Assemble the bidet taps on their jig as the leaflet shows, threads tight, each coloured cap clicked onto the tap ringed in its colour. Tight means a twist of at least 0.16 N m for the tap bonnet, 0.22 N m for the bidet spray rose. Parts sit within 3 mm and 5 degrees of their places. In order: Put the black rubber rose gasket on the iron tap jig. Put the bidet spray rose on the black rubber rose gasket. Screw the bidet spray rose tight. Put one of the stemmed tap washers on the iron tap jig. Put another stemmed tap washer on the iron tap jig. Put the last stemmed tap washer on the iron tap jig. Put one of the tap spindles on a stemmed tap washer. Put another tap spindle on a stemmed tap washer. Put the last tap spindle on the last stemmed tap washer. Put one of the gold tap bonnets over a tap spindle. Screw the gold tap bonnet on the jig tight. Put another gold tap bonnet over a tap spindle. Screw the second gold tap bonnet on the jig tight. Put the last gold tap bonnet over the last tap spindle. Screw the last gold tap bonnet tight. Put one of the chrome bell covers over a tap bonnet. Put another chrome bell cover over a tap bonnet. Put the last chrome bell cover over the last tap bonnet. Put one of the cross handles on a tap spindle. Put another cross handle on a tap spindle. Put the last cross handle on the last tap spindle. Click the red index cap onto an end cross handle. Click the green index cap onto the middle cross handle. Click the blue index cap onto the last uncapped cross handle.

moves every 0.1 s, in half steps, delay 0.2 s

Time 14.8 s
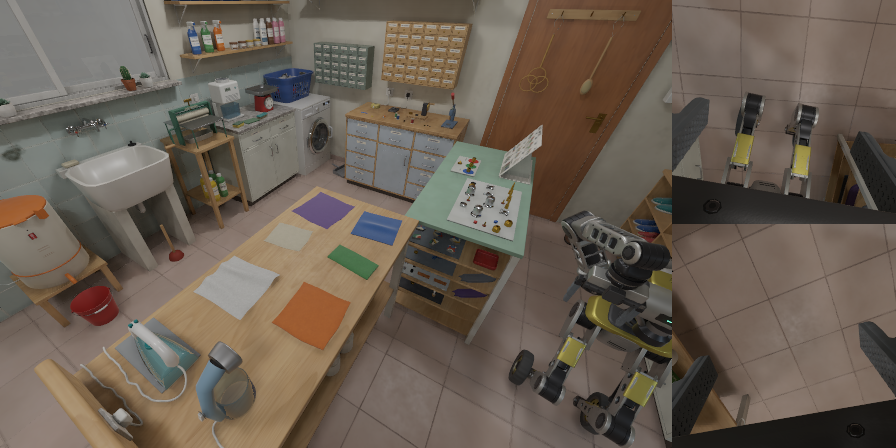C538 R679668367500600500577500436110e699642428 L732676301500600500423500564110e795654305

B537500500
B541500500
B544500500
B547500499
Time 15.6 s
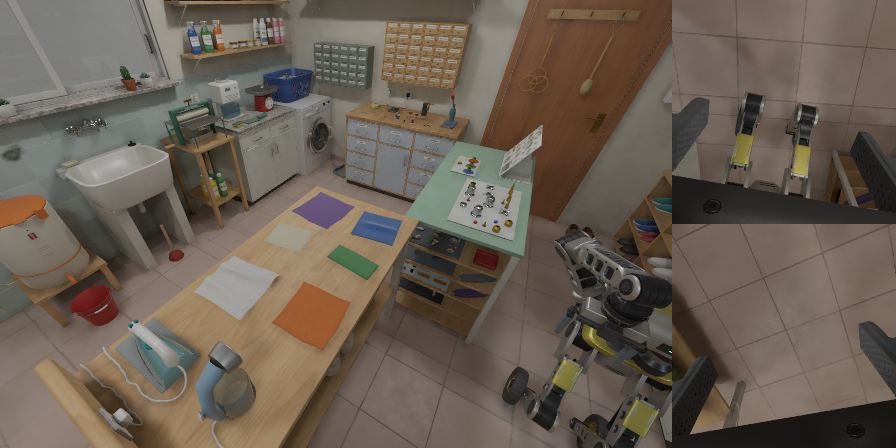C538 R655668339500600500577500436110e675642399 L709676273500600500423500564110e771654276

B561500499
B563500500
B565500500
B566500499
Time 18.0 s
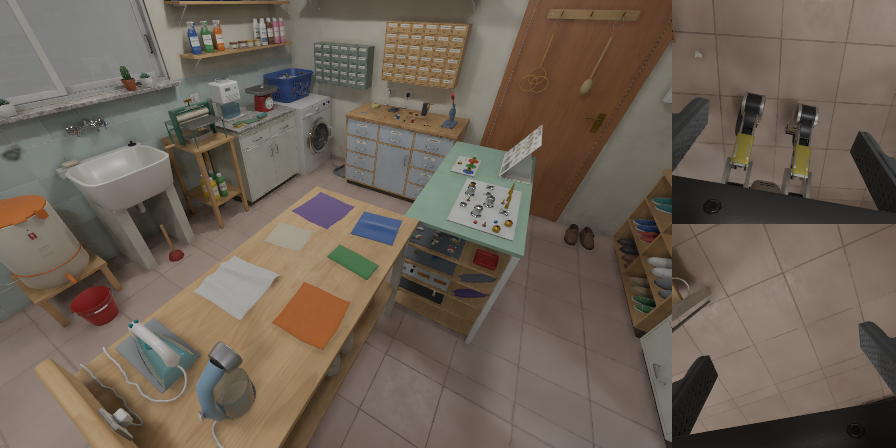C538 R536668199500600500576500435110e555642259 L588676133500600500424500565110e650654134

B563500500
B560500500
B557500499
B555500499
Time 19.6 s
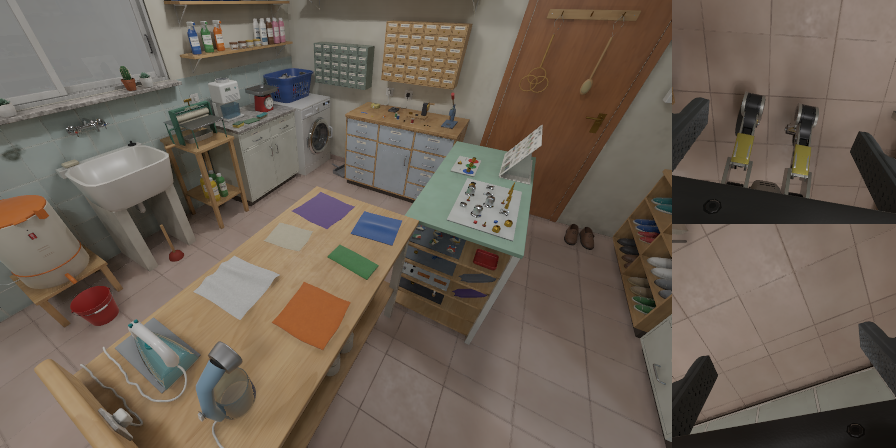C538 R481668136500600500576500435110e503642198 L533676070500600500424500565110e596654073

B511500500
B508500500
hold
B502500499
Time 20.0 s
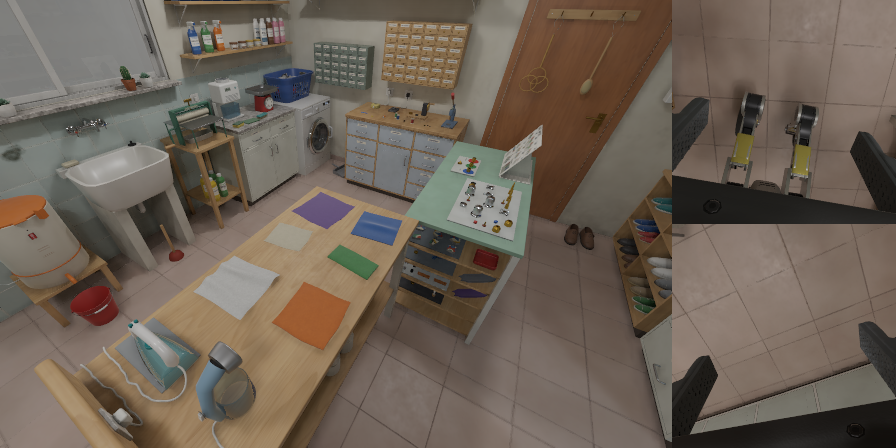C538 R477668132500600500575500434110e499642194 L529676065500600500424500566110e593654069

B504500497
B509500493
B515500489
B519500486
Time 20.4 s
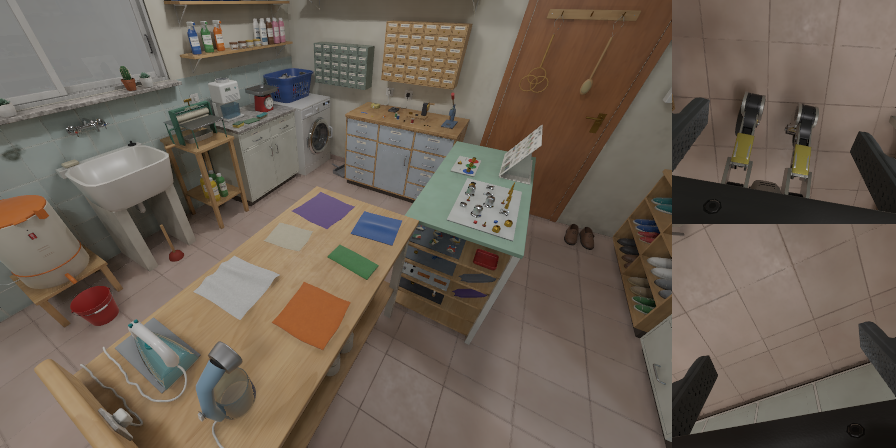C538 R476668132500600500575500434110e498642193 L527676065500600500425500566110e590654067

B523499483
B527499479
B532499476
B536499473
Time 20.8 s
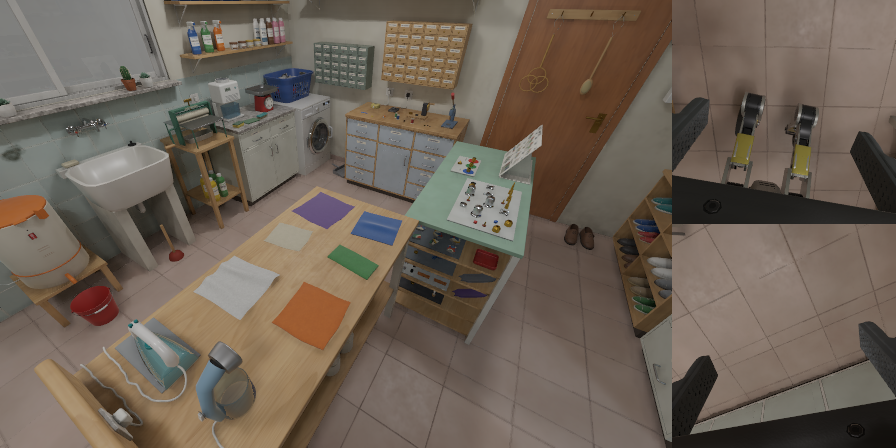C538 R468668131500600500572500431110e493642191 L517676061500600500428500569110e579654060

L498500500 B540499470
R500500502 L498500502 B543499467
B547499464
B550498461
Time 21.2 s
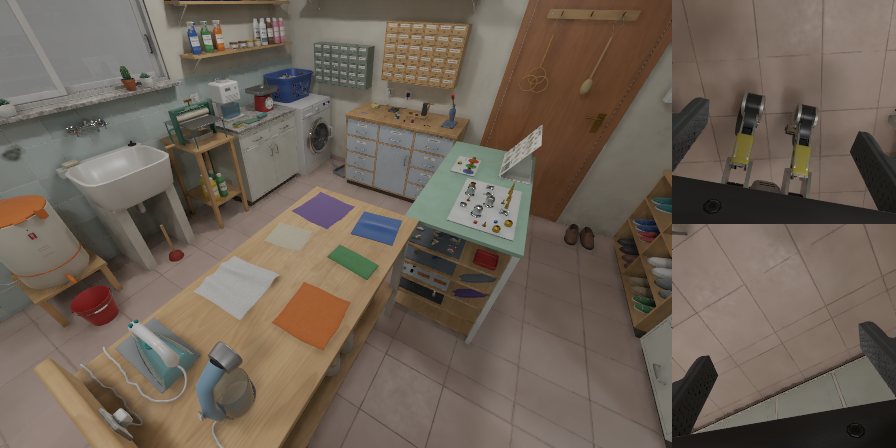C538 R457668130500600500567500425110e487642188 L500676057500600500433500575110e564654052

B554498459
B557498456
B560497454
B562497452
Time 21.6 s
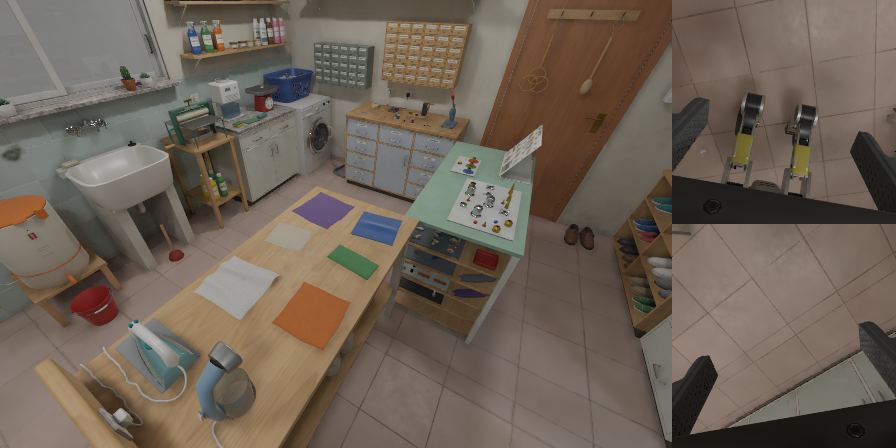C538 R437668131500600500556500417110e473642184 L469676053500600500444500583110e528654038

B564497451
B567497449
B569497447
B570497446
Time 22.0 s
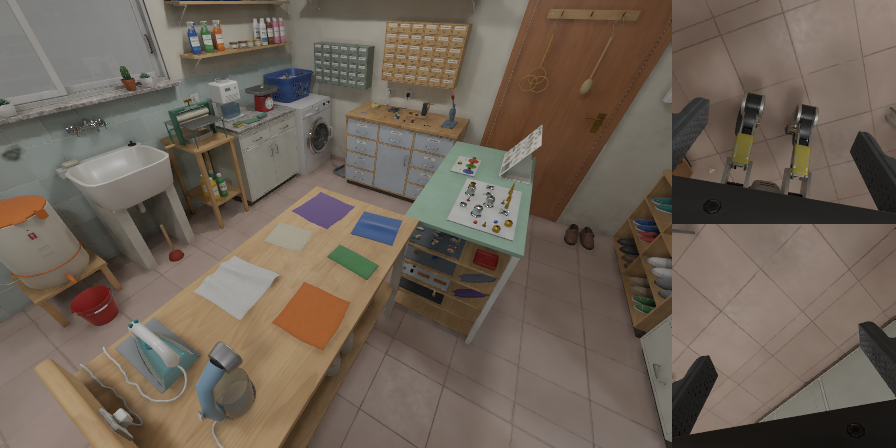C538 R414668135500600500543500410110e458642182 L435676053500600500457500590110e490654030

B572496445
B573496444
B574496444
B574496444
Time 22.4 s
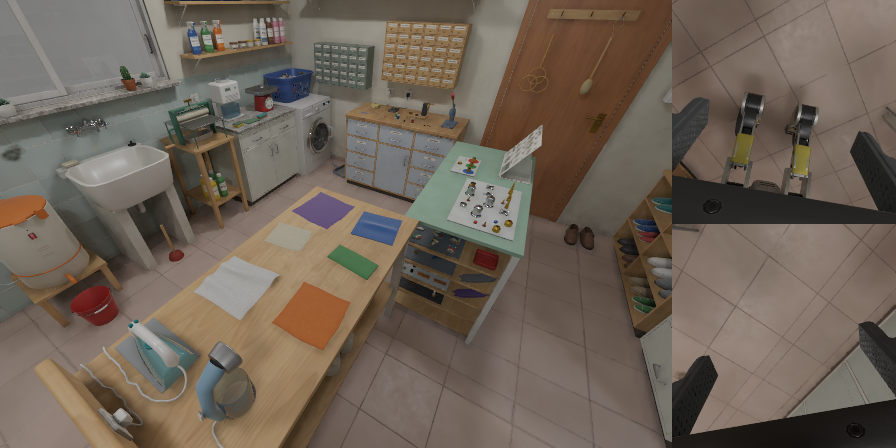C538 R390668143500600500527500404110e441642183 L397676059500600500473500596110e447654027

B574496443
B574496443
B574496443
B573496444
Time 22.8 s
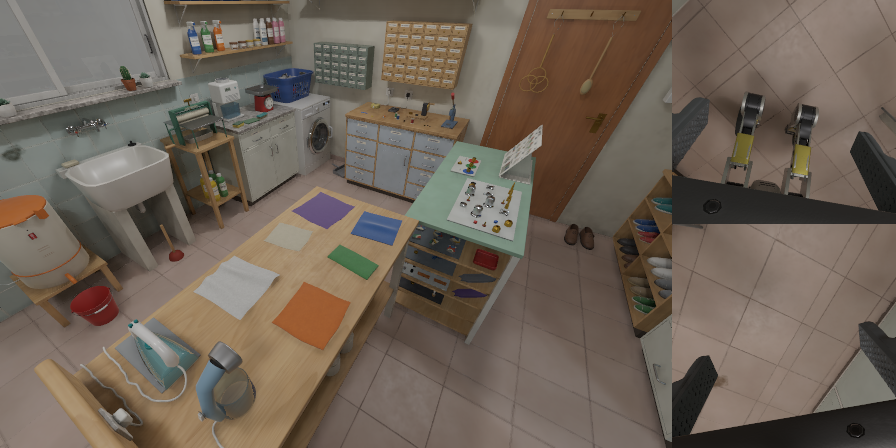C538 R367668156500600500510500401110e424642186 L359676072500600500490500599110e403654032

B572497445
R501500502 B571497445
B570497446
B568496448
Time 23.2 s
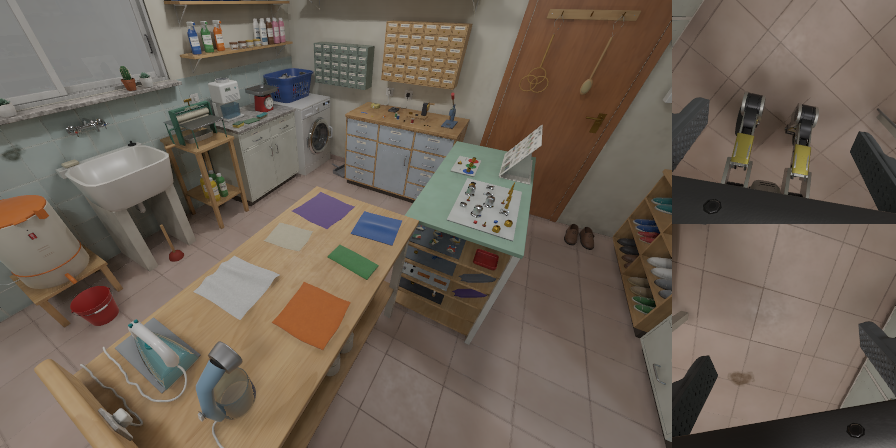C538 R349668170500600500495500400110e411642191 L328676088500600500505500600110e371654040

B566497450
B563497451
B561497453
B559498455
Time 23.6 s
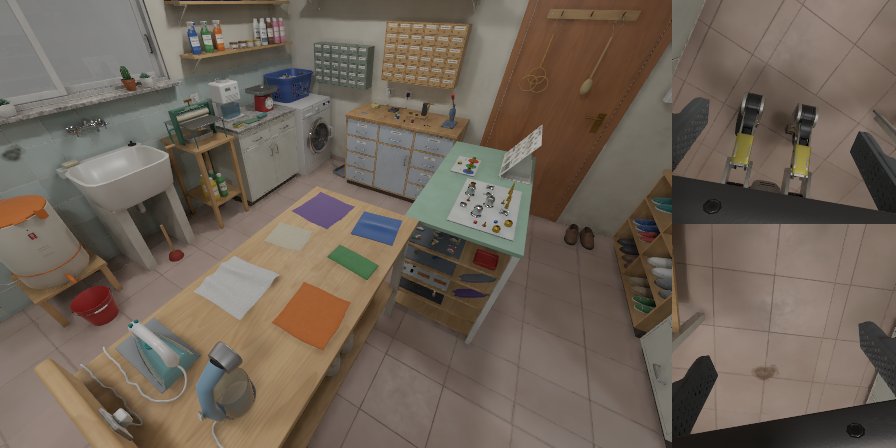C538 R330668191500600500477500403110e394642201 L296676113500600500523500597110e325654061

B556498458
B552498460
R500500500 B549498462
B545499465
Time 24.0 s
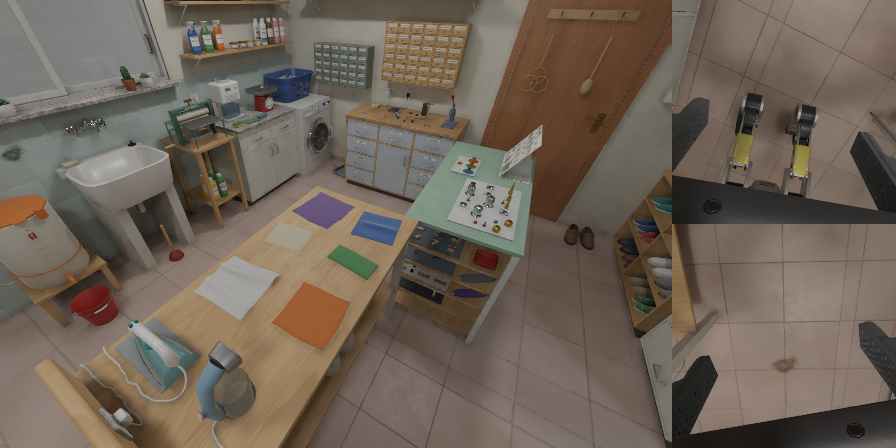C538 R319668208500600500464500407110e384642209 L274676136500600500536500593110e297654080

B542499468
B538499471
B534499474
B529499478
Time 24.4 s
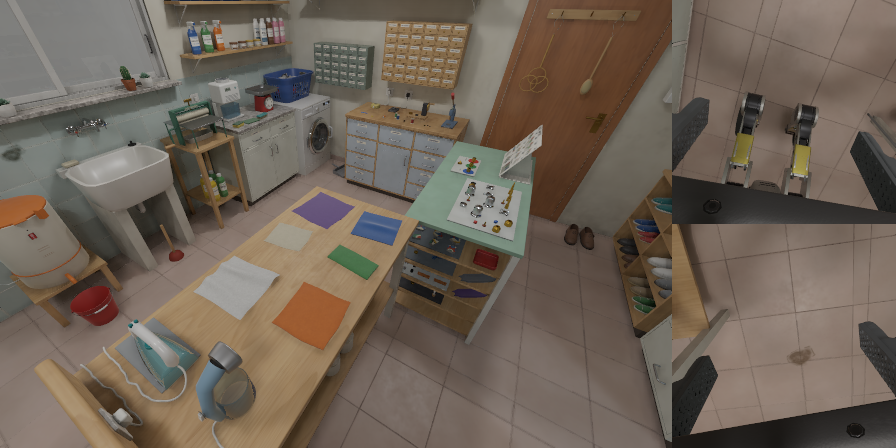C538 R312668222500600500455500411110e377642216 L260676156500600500545500589110e277654096

B525500481
B521500484
L499500497 B516500487
B512500491
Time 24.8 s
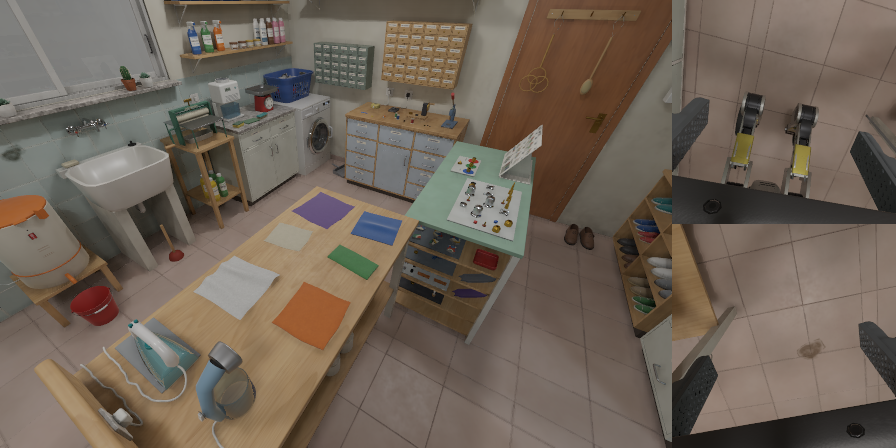C538 R309668231500600500450500414110e374642220 L253676167500600500550500586110e268654105

R501500498 B507500494
B504500498
B505500500
B512500500
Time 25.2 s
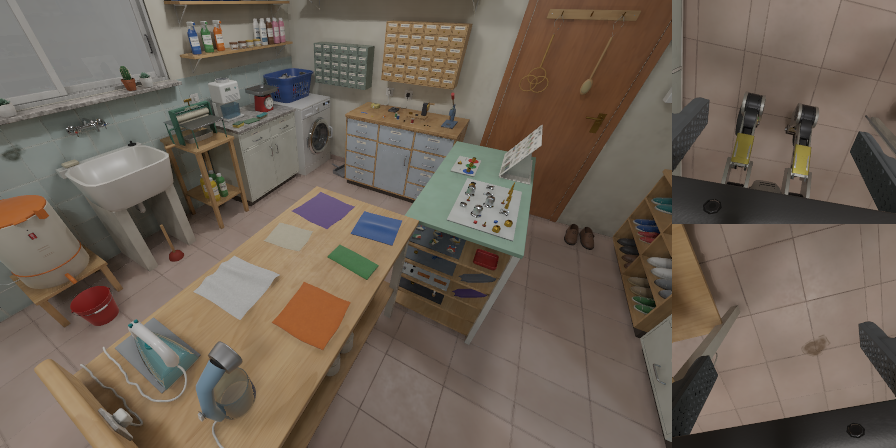C538 R307668235500600500447500415110e372642222 L249676173500600500553500585110e263654111

R497500501 B522500500
B531500500
B539500500
B547500501
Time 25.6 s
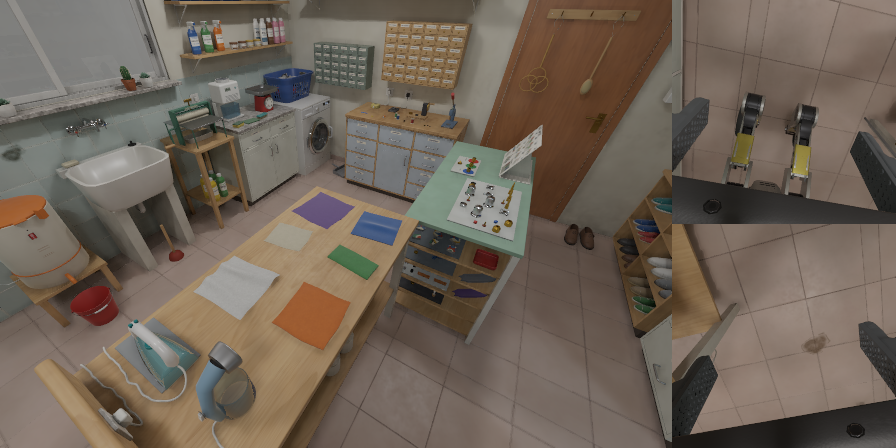C538 R303668238500600500447500415110e368642225 L245675176500600500553500585110e258654113

B553500501
B558500501
B562500500
B566500500
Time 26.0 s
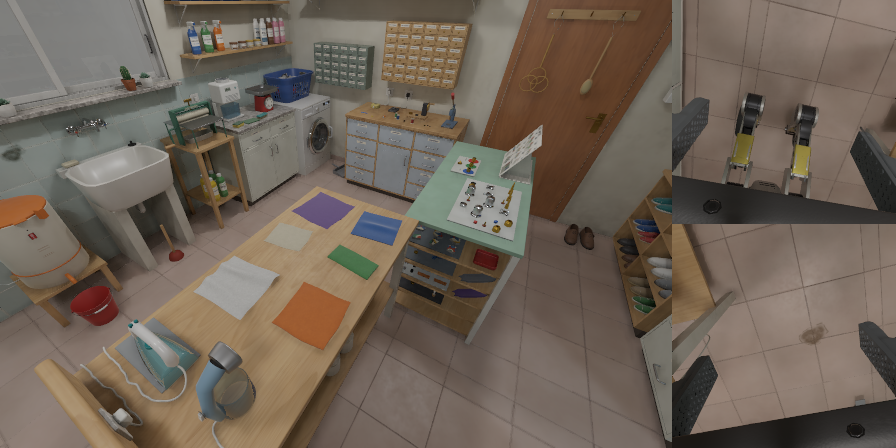C538 R283668250500600500447500415110e345642239 L225676188500600500553500585110e236654127

B568500501
B569500501
B569500501
B567500500
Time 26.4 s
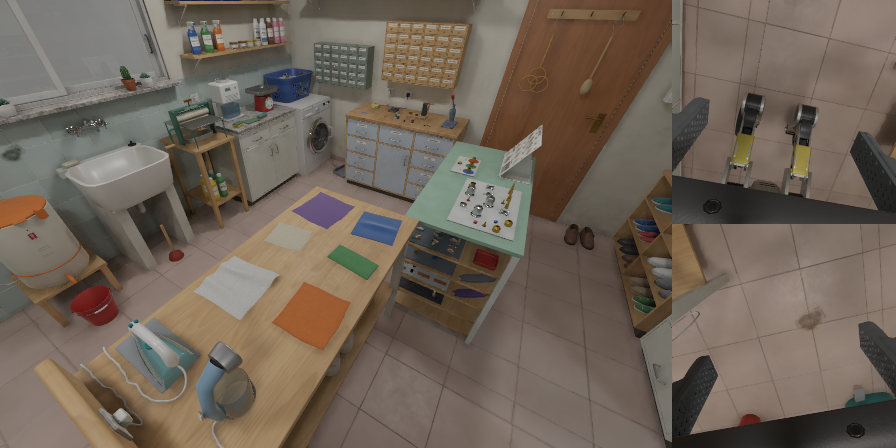C538 R258668265500600500447500415110e319642255 L200676203500600500553500585110e211654142

B564500500
B560500501
B555500501
B550500500
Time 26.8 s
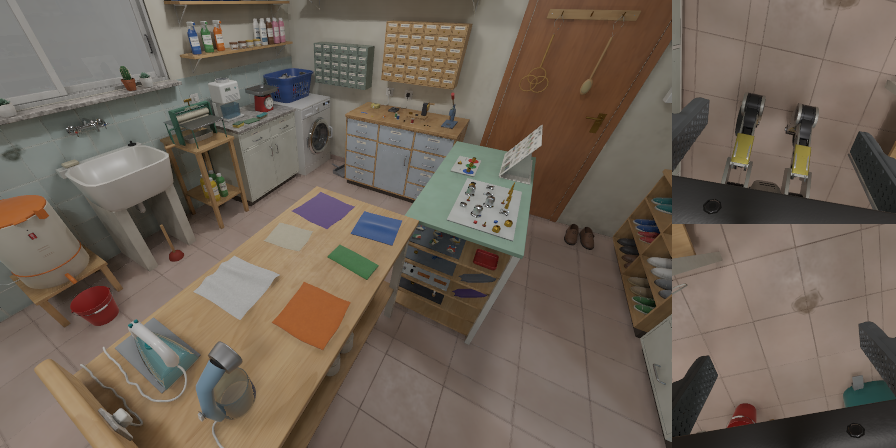C538 R236668279500600500447500415110e301642266 L178676217500600500553500585110e192654154

B543500500
B535500501
B526500501
B518500500
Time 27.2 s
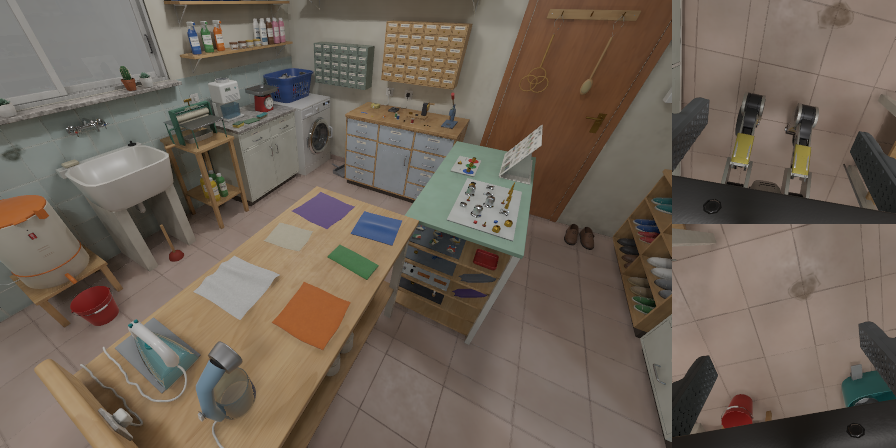C538 R216668291500600500447500415110e282642278 L159676228500600500552500585110e173654166

B509500500
hold
hold
B501500500
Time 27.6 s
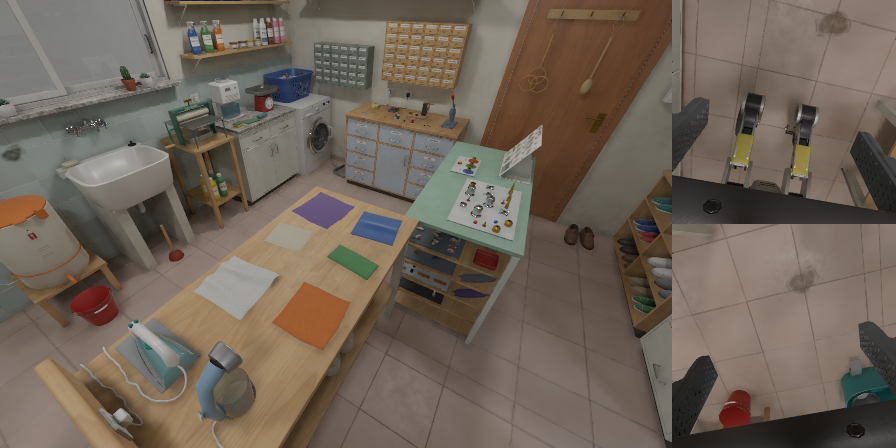C538 R209668295500600500448500415110e274642283 L152676233500600500552500585110e166654170

B503500498
B507500495
B511500491
B516500488
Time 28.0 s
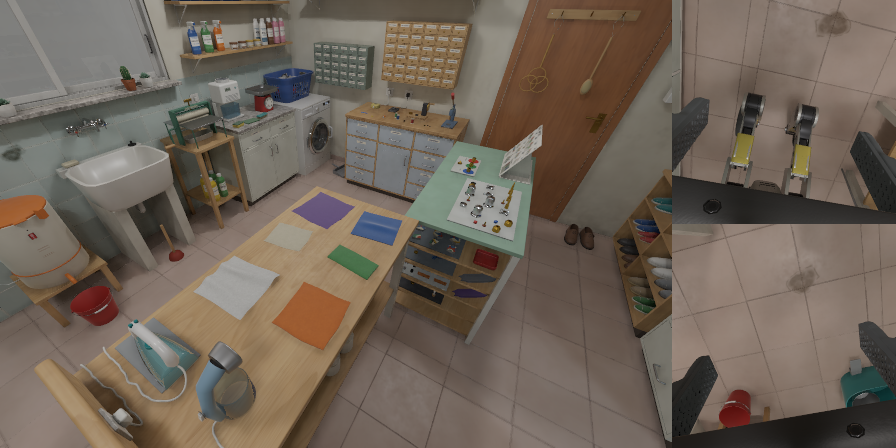C538 R209668295500600500447500415110e274642283 L152676233500600500553500585110e165654171

B520500485
B524499482
B527499478
B531499475
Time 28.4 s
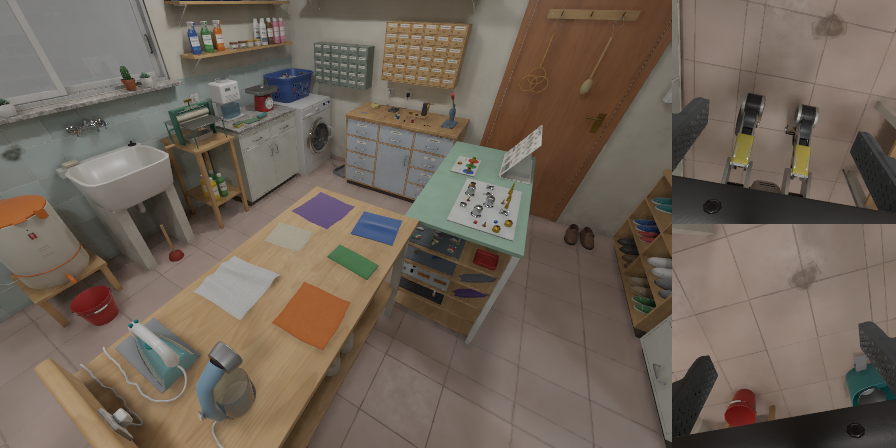C538 R207668301500600500444500417110e271642287 L147676241500600500556500583110e157654180

B535499472
B539499469
B543499466
R502500501 L501500502 B546499464
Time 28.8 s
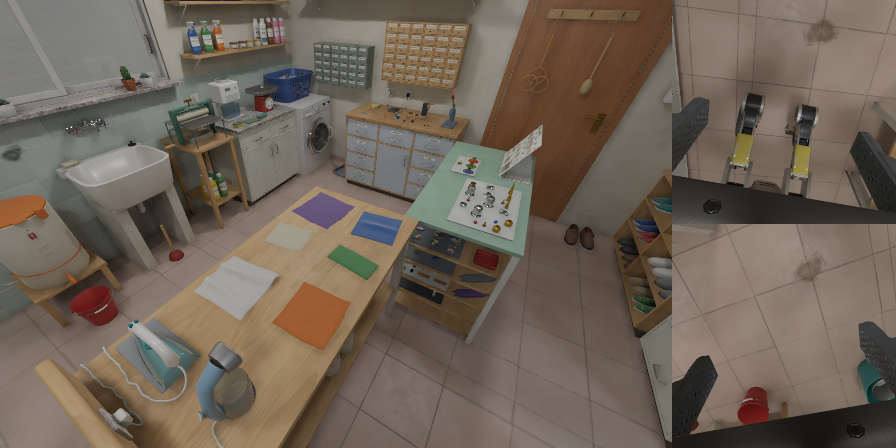C538 R205668313500600500438500422110e267642294 L141676258500600500562500578110e145654197

B549498461
B553498458
B556498456
B558498454
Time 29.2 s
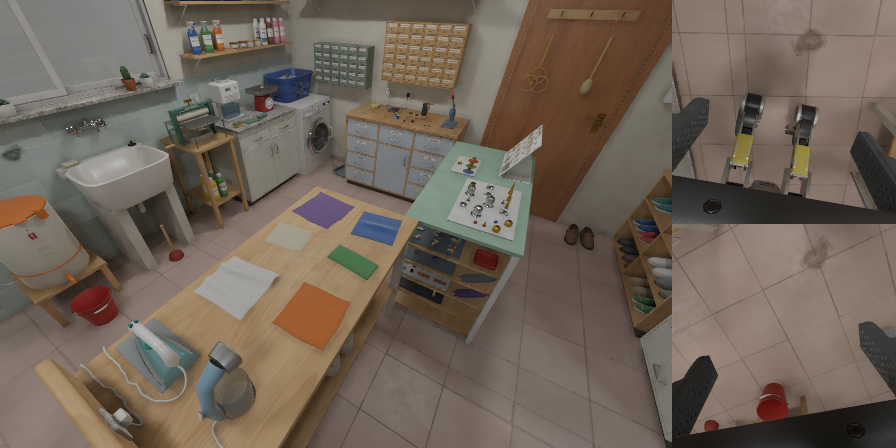C538 R203668329500600500429500430110e263642304 L133676283500600500571500570110e130654222

B560497452
B563497450
B566497448
B568497447
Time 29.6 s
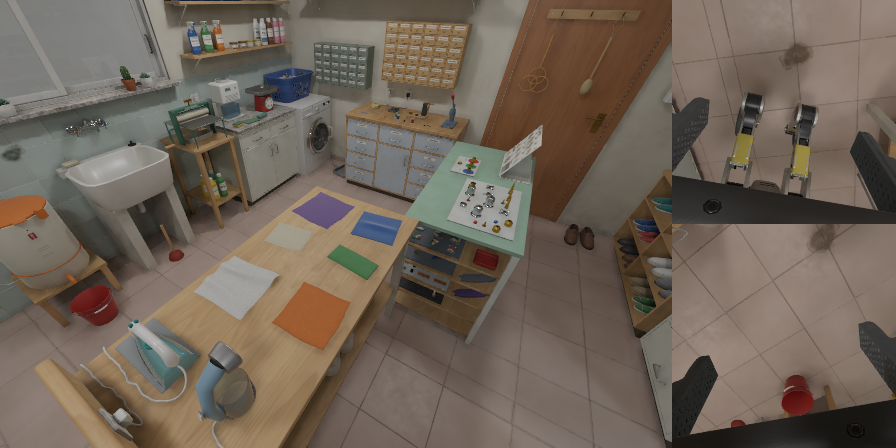C538 R204668351500600500420500441110e259642317 L127676314500600500580500559110e115654256

B569496445
B570496444
B572496443
B573496442
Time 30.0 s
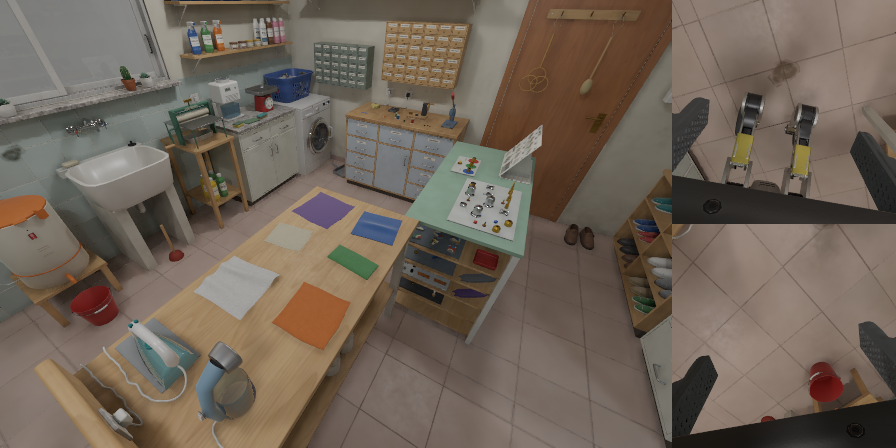C538 R208668375500600500411500455110e257642333 L126676352500600500589500545110e105654297

B574496441
B574496441
B574496441
B575496441
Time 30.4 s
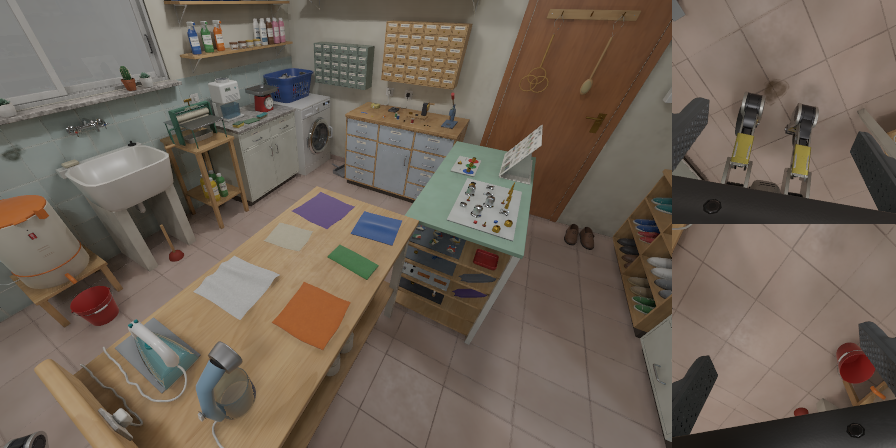C538 R217668400500600500404500471110e257642350 L132676392500600500596500529110e101654341

B575496441
B574496441
B573496442
R502500499 B572496443
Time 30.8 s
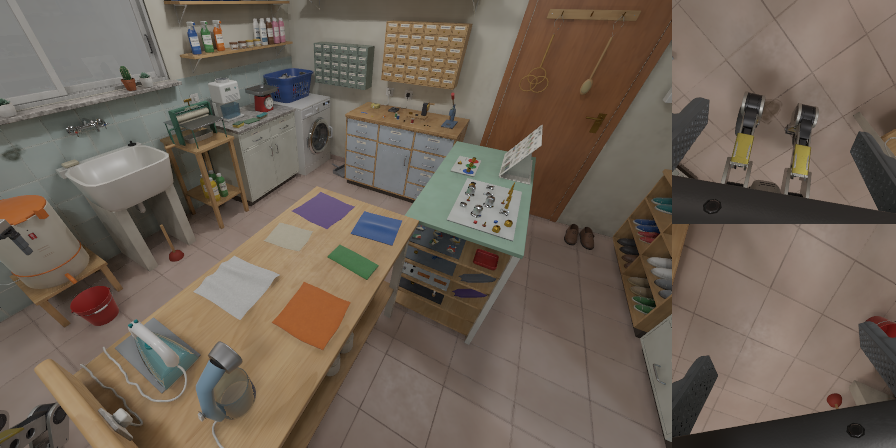C538 R230668423500600500401500489110e261642367 L146676431500600500599500511110e106654386

B571497443
B570497444
B569497446
B567496447
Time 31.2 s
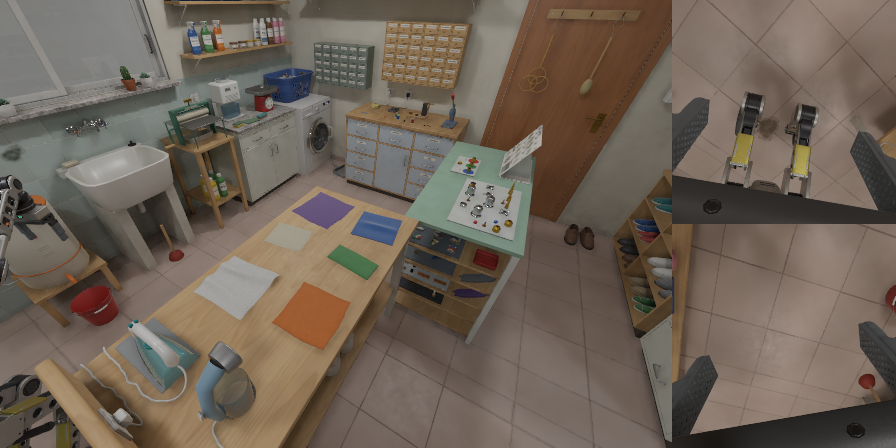C538 R245668441500600500400500505110e266642378 L162676461500600500600500495110e115654418

B564497449
B562497451
B560498453
B557498454
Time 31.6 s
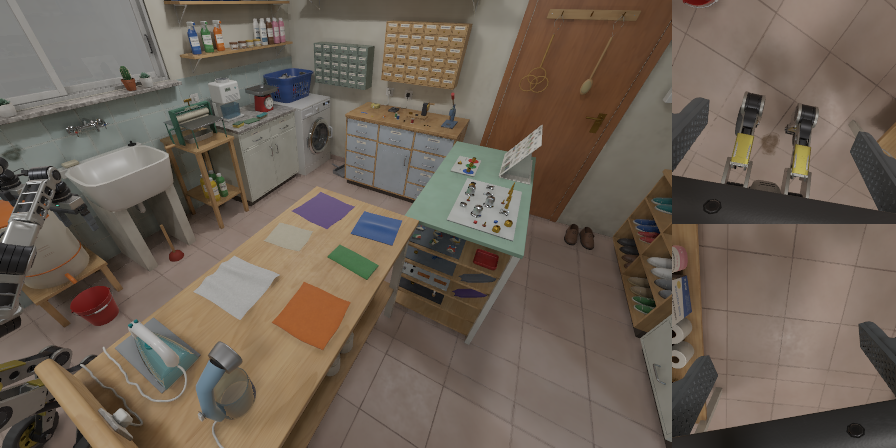C538 R265668458500600500403500523110e275642394 L188676493500600500597500477110e135654464

B554498457
B551498460
B548498462
B545498464
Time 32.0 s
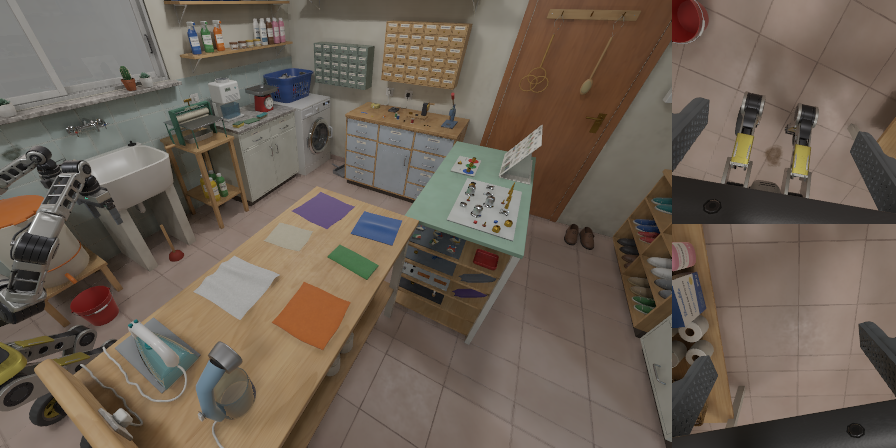C538 R282668469500600500407500536110e283642404 L211676514500600500593500464110e154654491

R500500500 B541499467
B537499471
B533499474
B530499476
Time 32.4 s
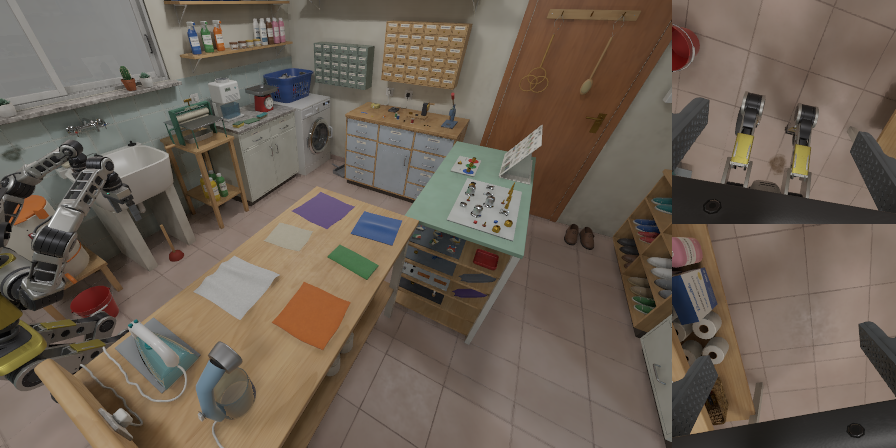C538 R297668475500600500411500545110e291642410 L230676528500600500589500455110e171654510

B526500479
L497500501 B522500483
R497500501 B517500487
B513500490
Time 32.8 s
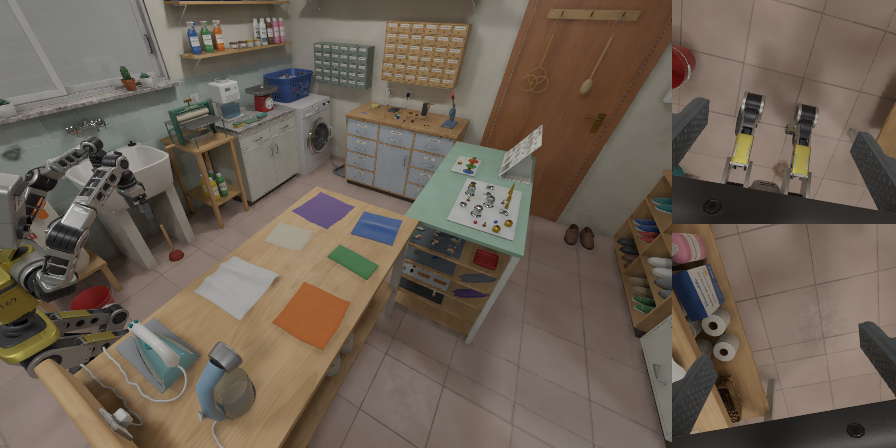C538 R307668479500600500414500551110e295642414 L244676536500600500586500449110e182654522

B509500493
B505500496
hold
B503500500
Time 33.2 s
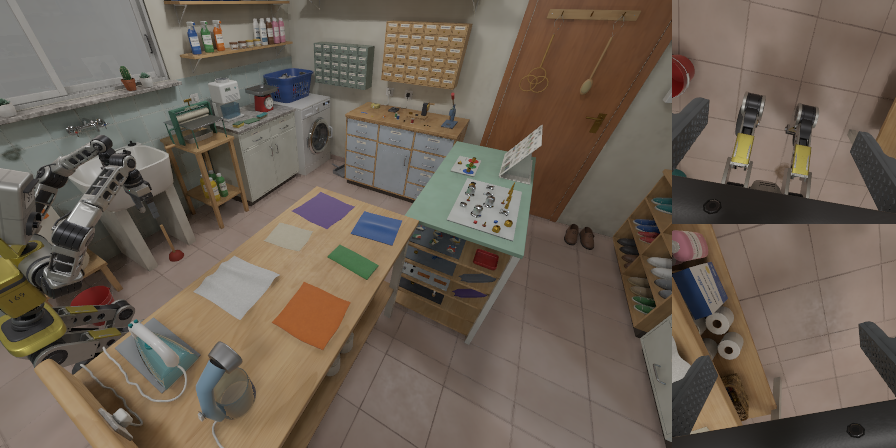C538 R310668480500600500416500554110e297642416 L249676539500600500584500446110e186654526

B508500500
B512500500
B516500500
B520500500
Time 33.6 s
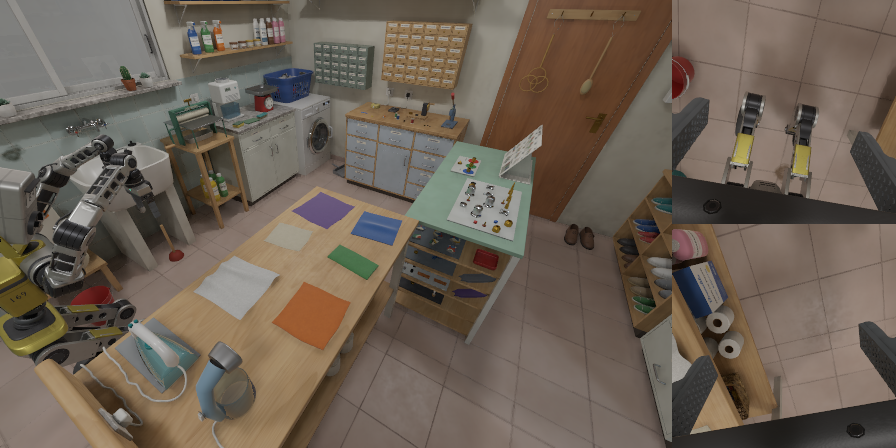C538 R311668481500600500416500554110e298642417 L250676540500600500584500446110e187654527

B524500500
B528500500
B532500500
B535500500
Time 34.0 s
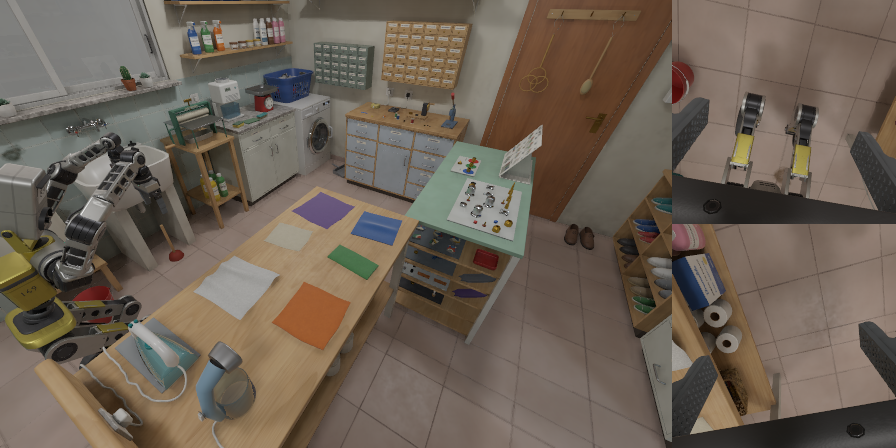C538 R316668489500600500416500554110e302642424 L254676547500600500584500446110e192654534

B538500500
B542500500
B545500500
B548500500
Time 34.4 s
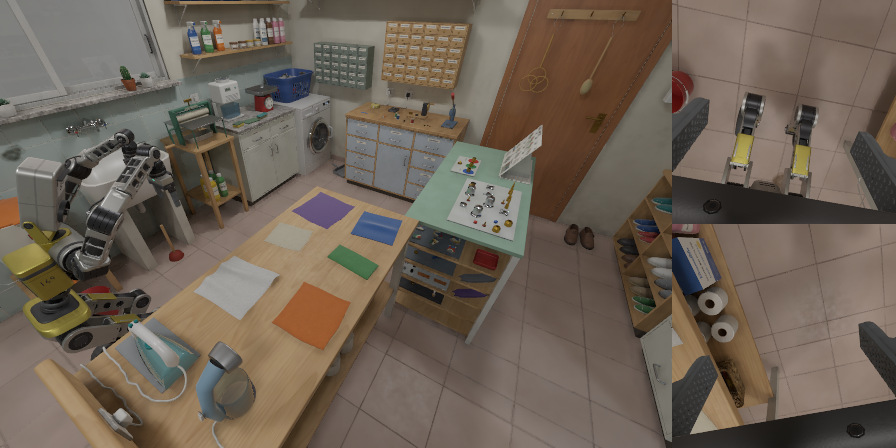C538 R325668503500600500416500554110e313642441 L264676562500600500584500446110e202654551

B552500501
B555500501
B557500500
B559500500
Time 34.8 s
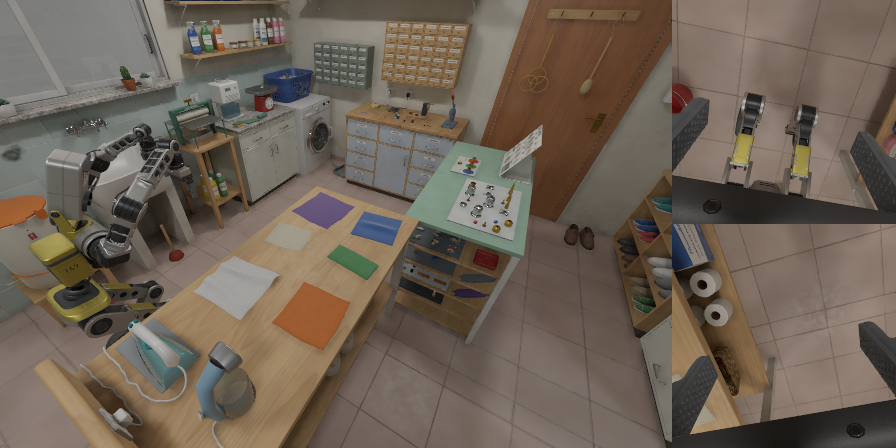C538 R335668519500600500416500554110e322642455 L274676578500600500584500446110e211654565

B562500500
B564500500
B566500500
B568500500
